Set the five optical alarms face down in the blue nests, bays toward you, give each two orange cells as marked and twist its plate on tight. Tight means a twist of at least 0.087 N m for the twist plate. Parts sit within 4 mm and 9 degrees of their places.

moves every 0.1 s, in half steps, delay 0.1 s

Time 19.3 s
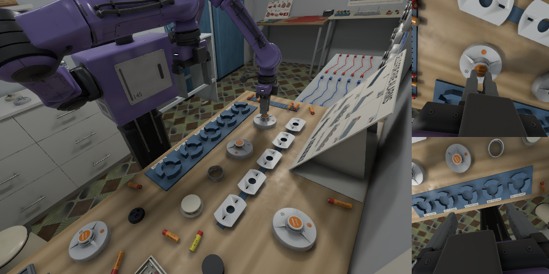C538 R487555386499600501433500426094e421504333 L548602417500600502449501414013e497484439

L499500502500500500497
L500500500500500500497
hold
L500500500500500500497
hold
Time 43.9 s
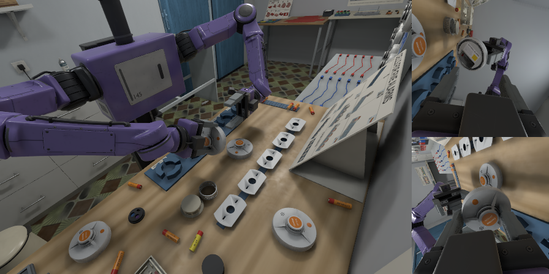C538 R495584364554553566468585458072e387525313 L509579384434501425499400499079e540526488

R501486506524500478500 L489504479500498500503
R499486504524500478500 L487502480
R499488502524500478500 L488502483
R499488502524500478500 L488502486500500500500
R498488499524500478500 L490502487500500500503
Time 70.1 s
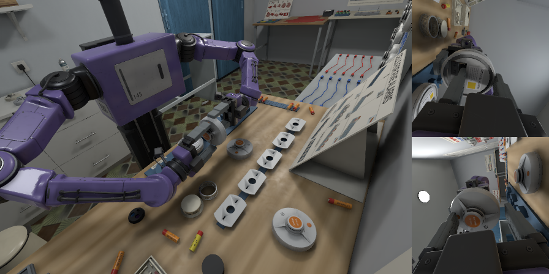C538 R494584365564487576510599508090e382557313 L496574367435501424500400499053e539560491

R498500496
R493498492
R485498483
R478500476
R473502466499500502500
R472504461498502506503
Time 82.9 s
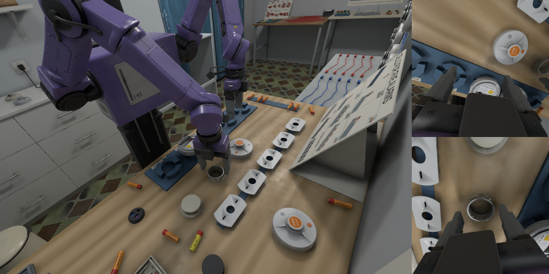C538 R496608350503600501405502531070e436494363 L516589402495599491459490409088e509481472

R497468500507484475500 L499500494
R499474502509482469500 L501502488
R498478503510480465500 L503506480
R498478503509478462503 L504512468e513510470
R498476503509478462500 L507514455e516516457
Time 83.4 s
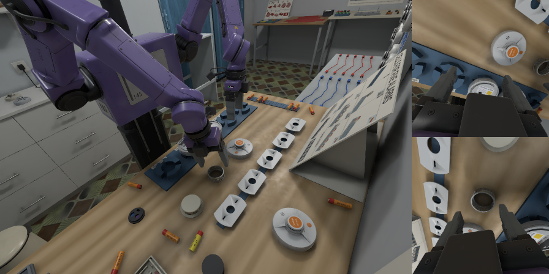C538 R495602351522597508404520520071e425488356 L516589399495599491459490409088e510481471

R496478505509478462496 L507516445e516518447
R496478505511478463500 L509518439e512520441
R495480504511478463497 L508522438e512522439
R495480504509478462500 L505524441e510524442
R495480504509476462500 L503524444e509524446
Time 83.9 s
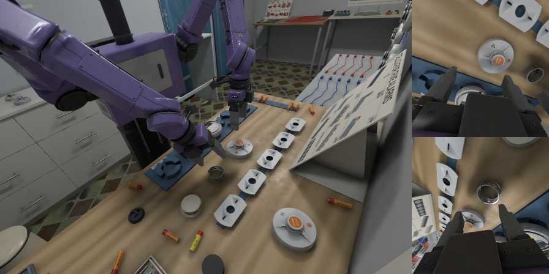C538 R495597352545587520411545508068e410490340 L518593388495600492459490409088e513485460

R495478506509476462500 L500524454
R495476506511476463500 L500524464
R491476505511478463500 L497520478
R489474504511478463500 L498514486
R490474503510478460500 L498506493
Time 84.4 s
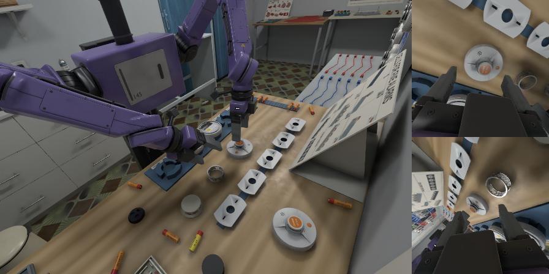C538 R493592353563568536427569497068e389507320 L518598380495599492459490409088e514489450

R492474504510478460503
R493474502510478460500
R493474502509478462496
R492474501509478462500
R490474503509478462500
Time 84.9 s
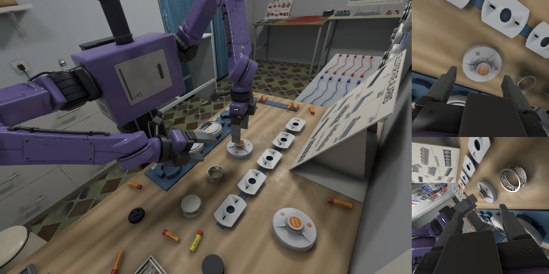C538 R492586354572547552450586493071e373531313 L518599379495599491459490409088e514490450

R490474503509478462505
R490472503510476460500
R489472504512476461500
R489472504512476461500
R488472506511478463500
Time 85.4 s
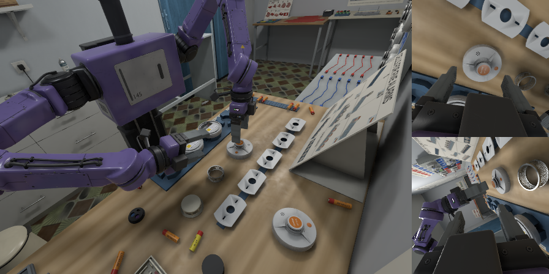C538 R490581354572525565473596493066e368544314 L518598379495599491459490409088e514490450

R488474506511478463500
R489476504508482466503
R492480504508484470500
R493486502506488479497
R496490502503492487500
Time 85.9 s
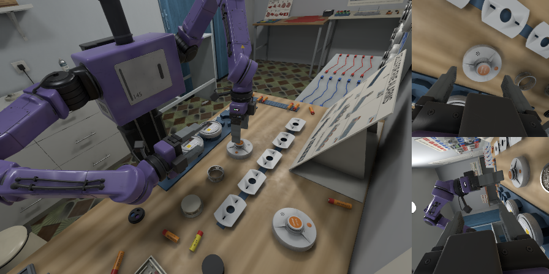C538 R487575355565503576499600497068e369551314 L518599379495599491459490409088e514490450

R496496502502496494500
hold
hold
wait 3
L500506500
L500514500500502500500
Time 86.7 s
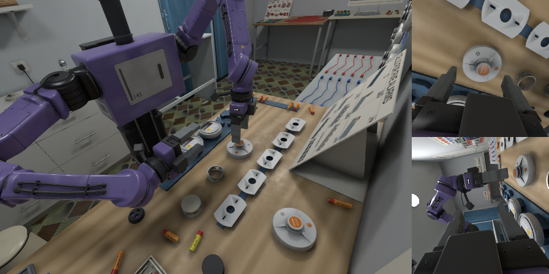C538 R487575355564500577501600498066e370552314 L518599379495599491459490409088e514490450

L502526501
L502536501500504500500
L503542502
L502542501500502500503
L502538501
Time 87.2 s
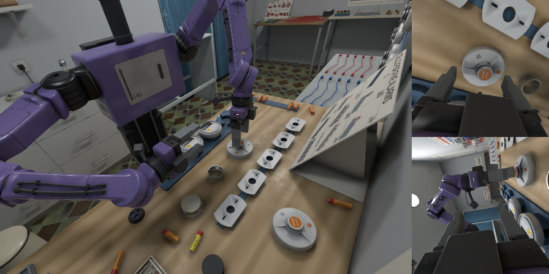C538 R487575355564500577501600498066e370552314 L518604379494599492458490410088e515492447

L500532500500502500496
L500524500
L500518500
hold
hold
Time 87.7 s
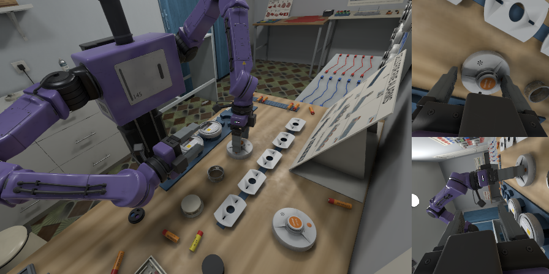C538 R487575355564500577501600498066e370552314 L518611379494600492457490410085e516495443

hold
L500500500500500500475
hold
hold
hold
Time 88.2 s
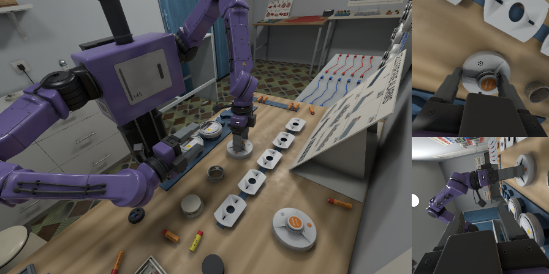C538 R486575355564500577502600498066e370552314 L518610379494599491457490410071e516495443

hold
hold
L500500500
L500498500
L500492500
L500486500
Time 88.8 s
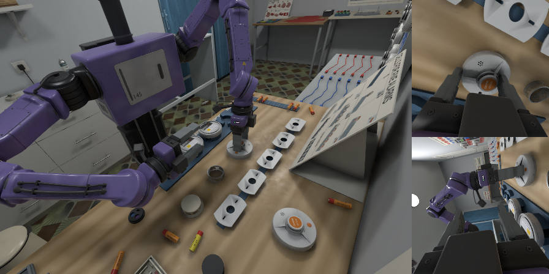C538 R487575355564500577501600498066e370552314 L518610379494599492457490410071e516495443

L500476500
L498470499498502499500
L497466500498506499500
L496464499500512500500e506492525
L493462500499520502500
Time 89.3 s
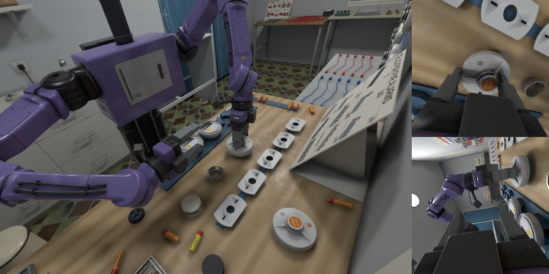C538 R487575355564500577501600498066e370552314 L518605379495599491455490411071e515493446

L492460497499524502500
L491462495495526504500
L489464494494526505500
L488470496488522509500
L489476494485516513500
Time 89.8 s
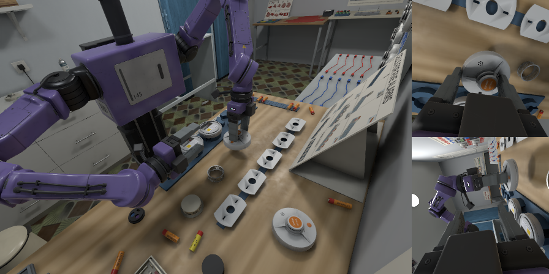C538 R486575355564500577501600498066e370552314 L515597379491599489440486422071e519492453

L489484494479510517500
L488490493477506520500
L486492492476502522500
L483492492475500523500
L485492491475500523500
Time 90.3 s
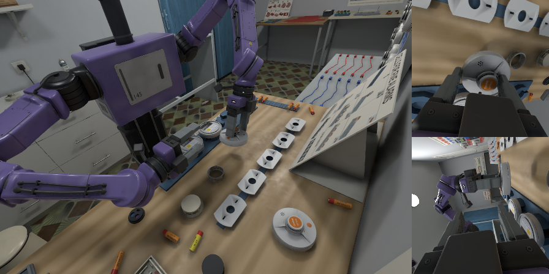C538 R487575355564500577501600498066e370552314 L513594377478595476439468428071e525496461

L485492491473500522500
L485492491473500522500
L483494492473500522500
L485494493473500525500
L485492493473500525500
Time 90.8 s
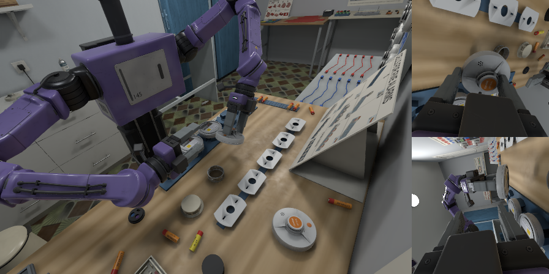C538 R487575355564500577501600498066e370552314 L510592376464584459446446436071e533505472

L486492495473500525500
L488490493475500523500
L488488493475500523500
L486488492475498523500
L485488493472500524500
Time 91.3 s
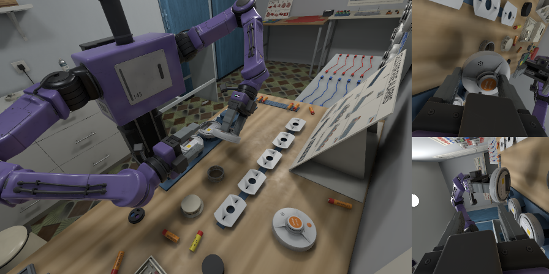C538 R487575355564500577501600498066e370552314 L508590375451568445456427448071e538518481

L485488493472500524500
R502500501 L486488495472500524500
R505500504 L488488493475500523500
R507500508 L489488494475500523500
R509500512 L489488494475500523500
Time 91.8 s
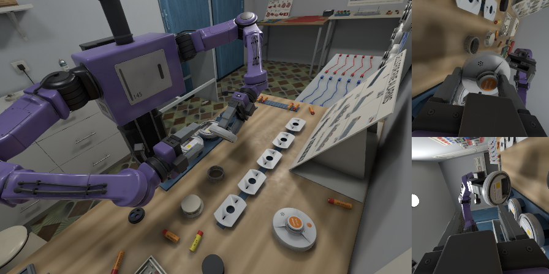C538 R487575356564500577501600498066e370552314 L505588374442547434470412464071e541532488

R511500516 L488488496472498524500
R514498518 L488488496472498524500
R515498519 L488488496472500524500
R517498521 L490488497475500523500
R519500522 L488488499475500523500
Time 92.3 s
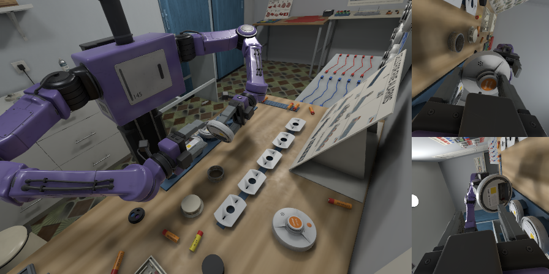C538 R490575359564500577501600498066e372552313 L503585373436524427485403482071e541545492

R519500522 L490488500475498523500
R519500522 L491488498475498523500
R517500521 L491488498475500523500
R515500519e516512499 L492490497477500520500
R512500514 L492492497481500515500
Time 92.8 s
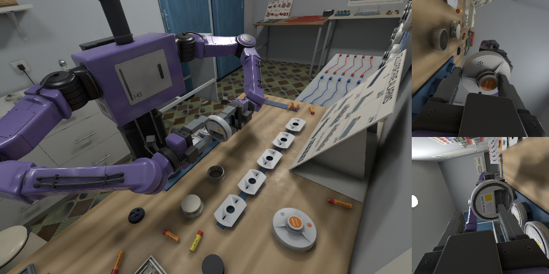C538 R493575363564500577501600498066e376553313 L501583373435500424501400499071e540554492

R509500512 L494494498486500512500
R507500508 L496494499491500508500
L497496500494500505500
hold
hold
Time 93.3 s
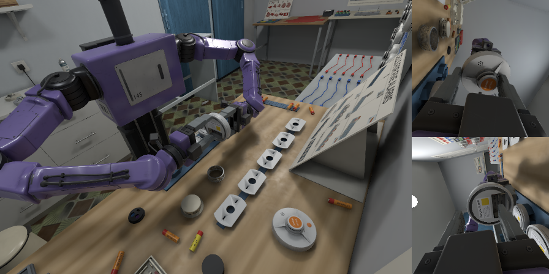C538 R495575365564500577501600498066e378555313 L501582373435489425508401508071e539559491

hold
R502498501
R504498505
R510496510502500501500
R513496515
R517496518
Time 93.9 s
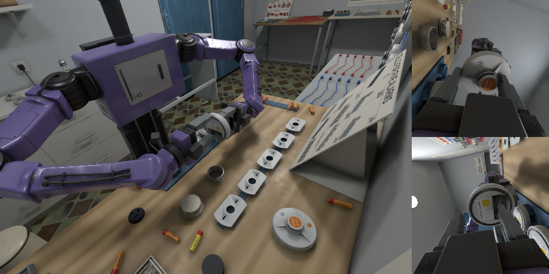C538 R496575366564500577501600499066e379555313 L501582373435488425508401509071e539560491

R514498518502498501500
R513500515
R510500513
R508500509
R506500505
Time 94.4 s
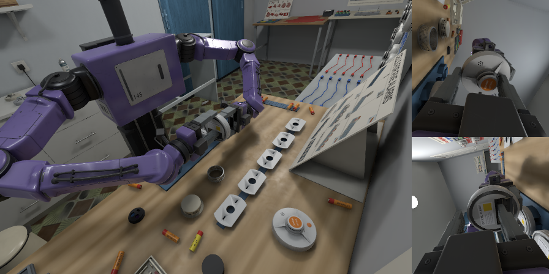C538 R499574370563500577500600500066e383555312 L501582373435488425508401509071e539560491

hold
R502500501
hold
hold
R499500502500500500478
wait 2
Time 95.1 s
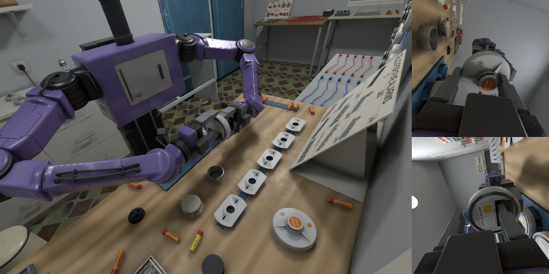C538 R499574370563500577500600500066e383555312 L501582373435488425508401509071e539560491

hold
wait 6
L500500500500500500519
hold
R500498500
L500500500
